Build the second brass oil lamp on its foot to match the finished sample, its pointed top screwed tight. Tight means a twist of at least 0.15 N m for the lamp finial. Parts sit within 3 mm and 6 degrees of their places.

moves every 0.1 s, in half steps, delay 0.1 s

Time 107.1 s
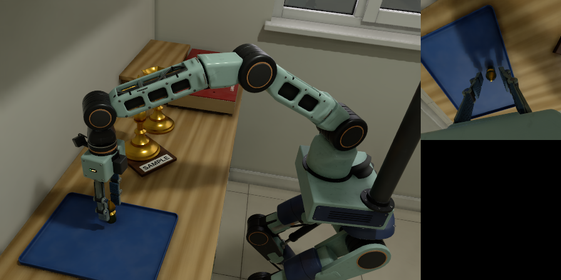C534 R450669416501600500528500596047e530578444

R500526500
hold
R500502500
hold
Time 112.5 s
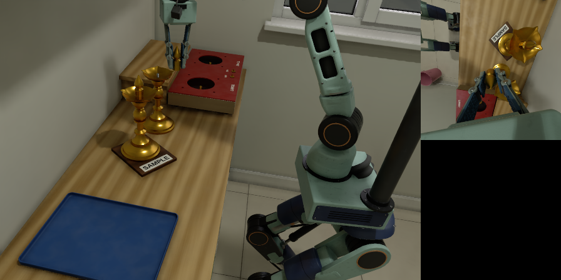C534 R482607513501600499405501467025e564547486

R459510562502468500500
R457510562500466500500
R457510560500466502500
R462512553500470502500
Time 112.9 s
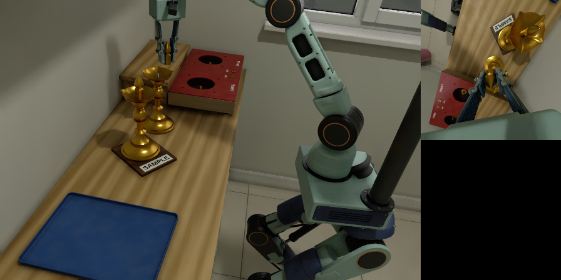C534 R473609527501600500417501444025e552558495

R469516543500476502500
R479524532502486500500
R488526519502494500500
R495522506
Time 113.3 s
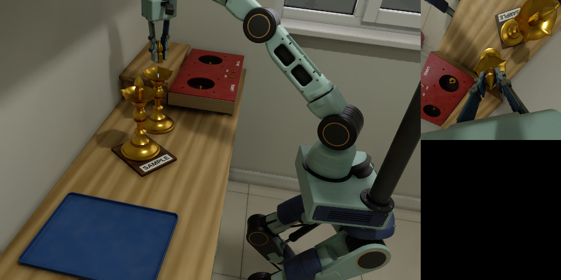C534 R466612536501600499428500431025e541571502

R500516502
R502508500
hold
hold
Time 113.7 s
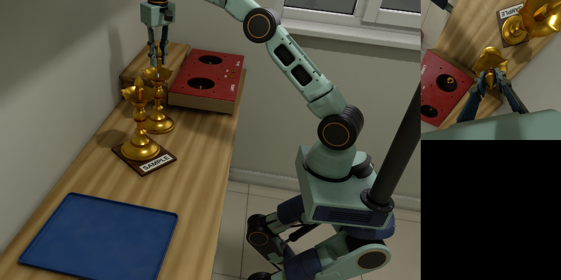C534 R465618538501600500429501430025e542570502

hold
R500502498
R500506498
R500506498
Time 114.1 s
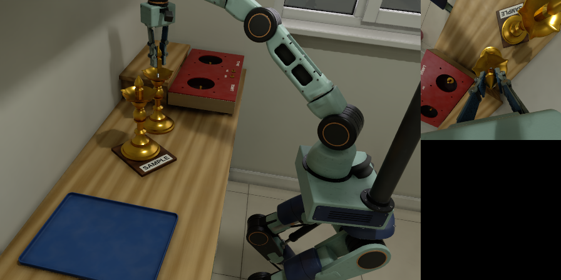C534 R465618537501600500429501430025e543570502

R498506500
R498508500
R500508498
R502506498
